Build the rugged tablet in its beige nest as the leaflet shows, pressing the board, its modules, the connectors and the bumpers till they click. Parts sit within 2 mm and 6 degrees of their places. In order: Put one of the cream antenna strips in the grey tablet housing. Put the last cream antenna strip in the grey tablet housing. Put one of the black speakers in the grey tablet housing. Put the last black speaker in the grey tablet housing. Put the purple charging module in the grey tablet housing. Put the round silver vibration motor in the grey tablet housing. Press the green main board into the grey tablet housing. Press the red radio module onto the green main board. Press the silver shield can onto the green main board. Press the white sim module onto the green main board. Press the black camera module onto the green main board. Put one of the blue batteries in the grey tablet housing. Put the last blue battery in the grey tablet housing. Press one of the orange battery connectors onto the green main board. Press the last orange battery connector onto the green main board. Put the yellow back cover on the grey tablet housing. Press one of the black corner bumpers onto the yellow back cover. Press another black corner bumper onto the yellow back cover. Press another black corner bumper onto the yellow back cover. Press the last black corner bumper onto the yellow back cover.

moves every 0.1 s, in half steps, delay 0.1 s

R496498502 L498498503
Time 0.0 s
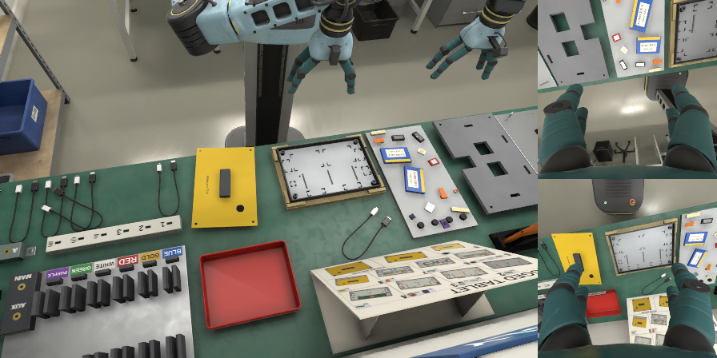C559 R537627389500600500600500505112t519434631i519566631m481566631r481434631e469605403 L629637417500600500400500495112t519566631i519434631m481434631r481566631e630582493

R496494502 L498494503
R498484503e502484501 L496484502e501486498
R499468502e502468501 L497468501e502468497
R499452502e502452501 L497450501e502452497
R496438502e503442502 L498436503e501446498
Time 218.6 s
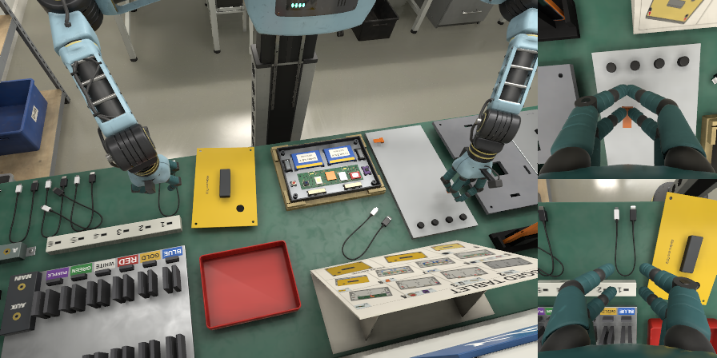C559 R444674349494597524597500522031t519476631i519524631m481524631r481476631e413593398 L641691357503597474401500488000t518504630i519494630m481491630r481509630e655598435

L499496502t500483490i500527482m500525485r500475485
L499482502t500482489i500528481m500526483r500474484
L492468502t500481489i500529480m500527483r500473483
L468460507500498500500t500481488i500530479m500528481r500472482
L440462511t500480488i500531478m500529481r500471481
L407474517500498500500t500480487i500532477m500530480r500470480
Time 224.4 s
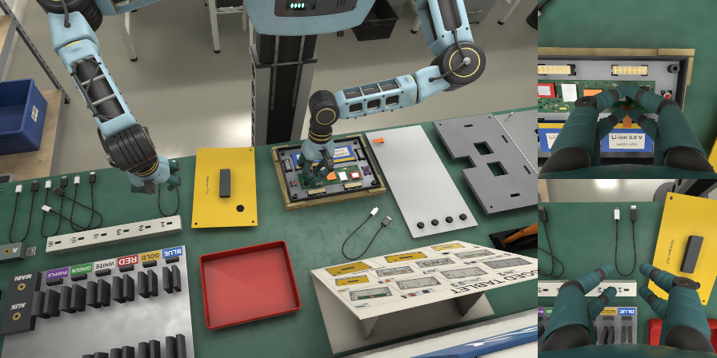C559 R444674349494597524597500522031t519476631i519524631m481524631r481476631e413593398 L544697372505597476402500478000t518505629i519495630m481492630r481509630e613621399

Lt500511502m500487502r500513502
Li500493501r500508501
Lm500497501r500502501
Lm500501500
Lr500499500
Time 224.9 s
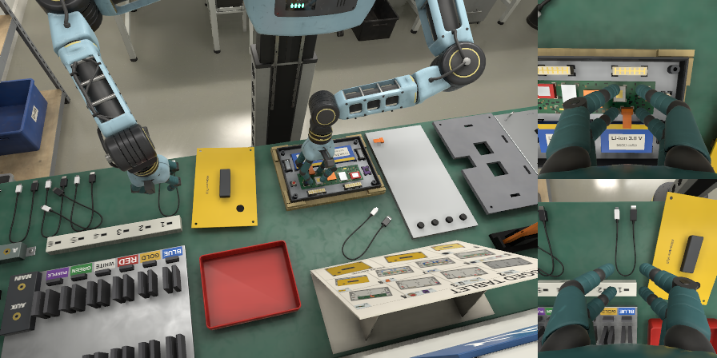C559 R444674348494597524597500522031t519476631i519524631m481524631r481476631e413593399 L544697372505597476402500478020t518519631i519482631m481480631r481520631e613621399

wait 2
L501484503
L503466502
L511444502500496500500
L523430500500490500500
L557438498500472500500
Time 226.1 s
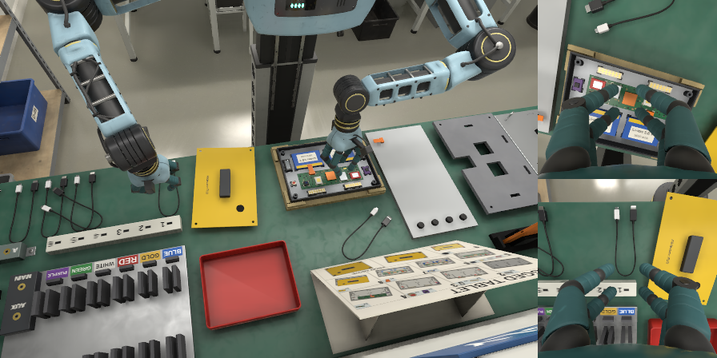C559 R444674349494597524597500522031t519476631i519524631m481524631r481476631e413593399 L563684372512597479414499449022t518519631i519481631m481481631r481519631e628614404

L616500535499430497500
L606500548499430497500
L598500562499430497500
L590500576501430498500
L582502590501430498500
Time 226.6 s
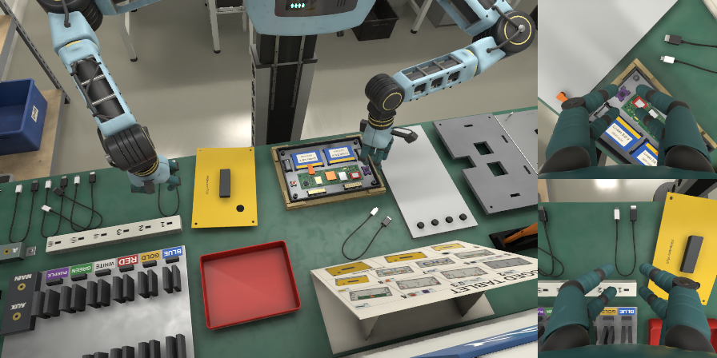C559 R444674349494597524598500522031t519476631i519524631m481524631r481476631e413593399 L587683379521597487450499413022t518519631i519481631m481481631r481519631e643613418

L573502601501430498500
L566502613501430498500
L559504618501432498500
L549518610503440499500
L539534592503450499500
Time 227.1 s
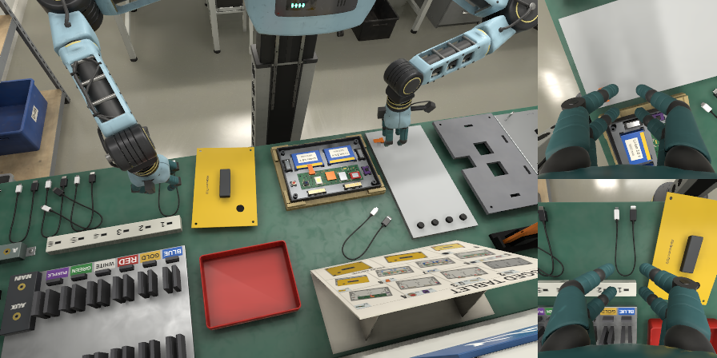C559 R444674349494597524598500522031t519476631i519524631m481524631r481476631e413593398 L602684400525597499499499400022t518519631i519481631m481481631r481519631e653609437

L525548561503468499500
L511550532e499508506
L505536512501494498500e499508495
hold
L499506502
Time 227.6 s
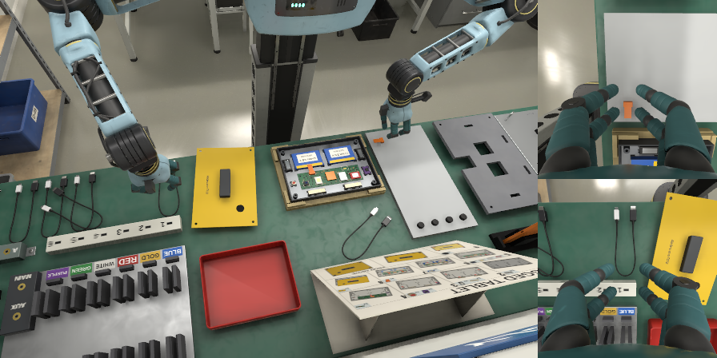C559 R444674349494597524597500522031t519476631i519524631m481524631r481476631e413593398 L607692413525597506521500402022t518519631i519481631m481481631r481519631e654608444

hold
hold
L501500503
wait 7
L499500502
hold
hold
hold
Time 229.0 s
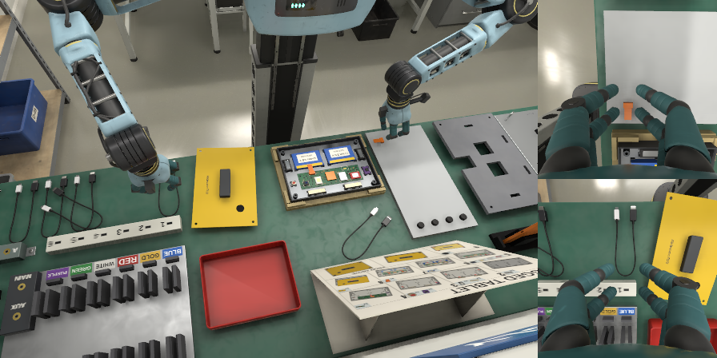C559 R444674349494597524597500522031t519476631i519524631m481524631r481476631e413593398 L607693413526597506522500402022t518519631i519481631m481481631r481519631e654609443

L500516500
L499530497
L499536497
L498532499
L499524502
L501518503
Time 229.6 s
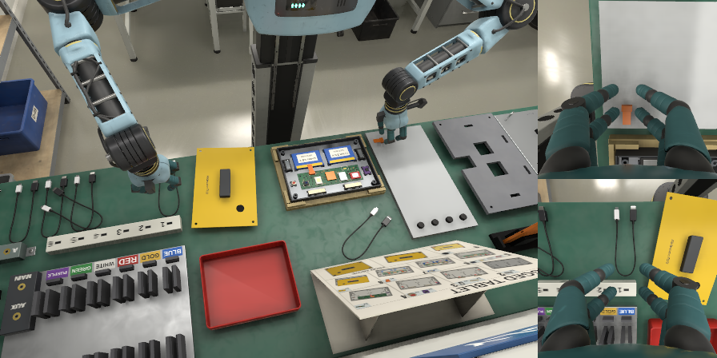C559 R444674349494597524597500522031t519476631i519524631m481524631r481476631e413593398 L607698412526596506522500402022t518519631i519481631m481481631r481519631e653612442

hold
hold
hold
Lt500495500i500505500m500505500r500495500
hold
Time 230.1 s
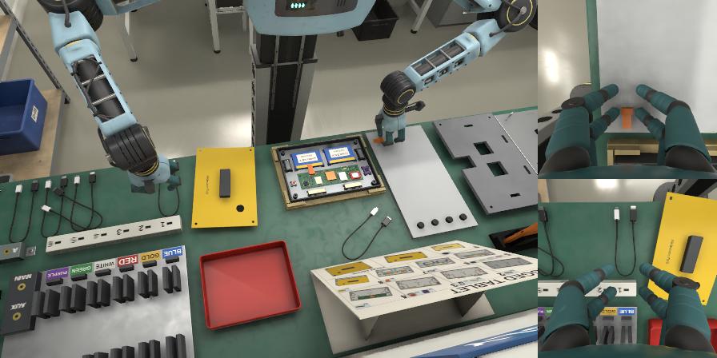C559 R444674349494597524597500522031t519476631i519524631m481524631r481476631e413593398 L607701412526596506522500402021t518519631i519481631m481481631r481519631e652613442

Lt500494500m500505500r500495500
Lt500494500i500505500m500505500r500495500
Lt500494500i500505500m500501500r500500499
Lt500494500i500505500r500500499
Lt500494499i500505500m500500499
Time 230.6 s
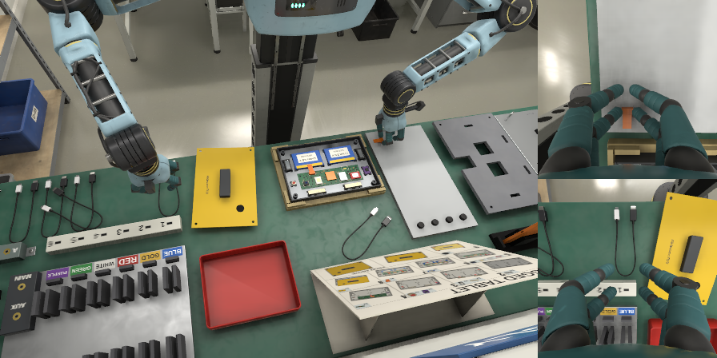C559 R444674349494597524597500522031t519476631i519524631m481524631r481476631e413593398 L607700412526597506522500402005t518509631i519488631m481485632r481515631e652613442

Lt500496500i500505500
Li500505500r500501500
Lt500498499i500504498m500505498r500496499
Lt500495497i500508496m500510497r500492497
Lt500494497i500508496m500510497r500491497
hold
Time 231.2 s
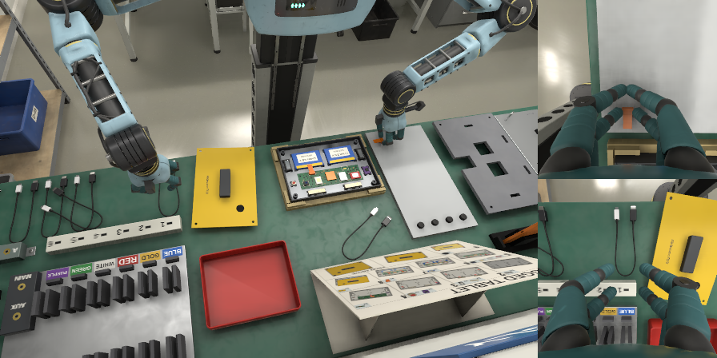C559 R444674349494597524597500522031t519476631i519524631m481524631r481476631e413593398 L607701412526596506522500402000t518505631i519492631m481487630r481515631e652613442

Lr500493498
Lt500494497i500509496r500494498
L502498501t500493497i500510495m500507497r500494498
L502492501i500511495m500506498r500493498
L502478501t500492496i500512494m500508497r500492497
